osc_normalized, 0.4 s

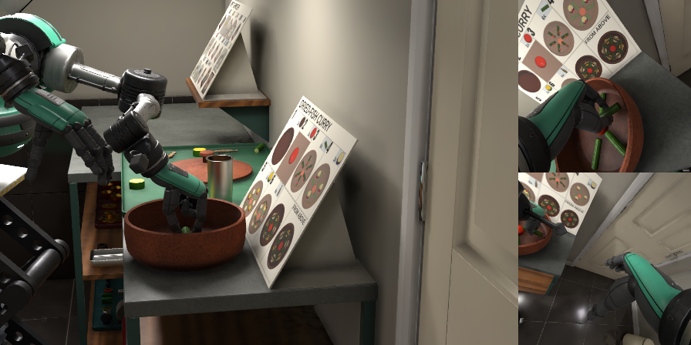R 340 -400 247, 1 0 -100, 100 0 1, 96, tips 15 -12 123, 21 106 124, 4 106 125, -13 107 122, -28 104 102. L 472 -138 64, -2 7 -100, -97 -25 0, 4, tips 15 -33 124, 16 -58 126, 7 -45 63, -11 -42 56, -22 -42 51. Base. Camera 736 -1566 582, -9 96 -27, 100 9 0

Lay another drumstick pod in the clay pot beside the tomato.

[0.000, 0.000, 0.000, 0.000, 0.000, 0.000, -1.00, 0.000, 0.000, 0.000, 0.000, 0.000, 0.000, 0.000, 0.000, 0.000, 0.000, 0.000, 0.000, 0.000, 0.000, 0.000, 0.007, -0.009, -0.190, 0.000, 0.000, 0.000, 1.00, 0.003, 0.020, 0.000, 0.000, -0.023, 0.007, 0.000, 0.000, 0.000, 0.000, 0.000, 0.000, 0.000, 0.000, 0.000, 0.000, 0.000, 0.000]
